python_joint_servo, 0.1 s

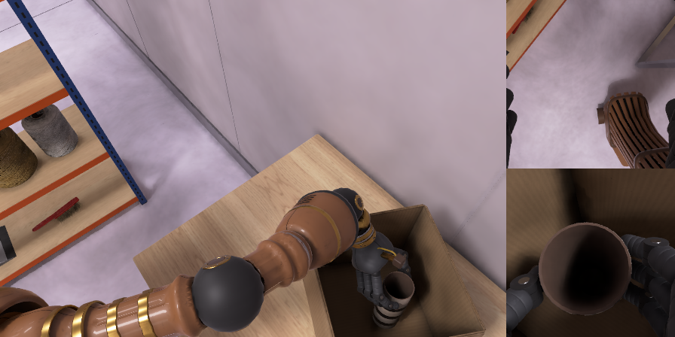R joints -47 112 64 -94 71 29, 342 -859 211, -41 -53 -74, -79 61 0, 61, tips 0 -43 145, 23 32 146, 0 36 147, -23 31 146. L joints 31 90 129 -77 94 -58, 423 375 433, 34 -13 -93, -18 -98 7, 126, tips 0 76 145, 23 -74 147, 0 -74 147, -23 -74 147. Torso joints 855. Camera 35 -681 1080, 56 17 -81, 15 -98 -10
right.servo_j([-0.823, 1.951, 1.118, -1.637, 1.238, 0.509])
right.gripper.move(0.061)
right.move_thumb(0.000, -0.043, 0.145)
right.move_index(0.023, 0.032, 0.146)
right.move_middle(0.000, 0.036, 0.147)
right.move_ring(-0.023, 0.031, 0.146)
left.servo_j([0.538, 1.571, 2.245, -1.351, 1.633, -1.018])
left.gripper.move(0.126)
left.move_thumb(0.000, 0.076, 0.145)
left.move_index(0.023, -0.074, 0.147)
left.move_middle(0.000, -0.074, 0.147)
left.move_ring(-0.023, -0.074, 0.147)
torso.move(0.855)

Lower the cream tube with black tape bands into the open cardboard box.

right.servo_j([-0.744, 1.933, 1.147, -1.682, 1.298, 0.505])
right.gripper.move(0.078)
right.move_thumb(0.000, -0.056, 0.145)
right.move_index(0.023, 0.050, 0.147)
right.move_middle(0.000, 0.050, 0.147)
right.move_ring(-0.023, 0.049, 0.146)
left.servo_j([0.528, 1.592, 2.246, -1.339, 1.611, -1.024])
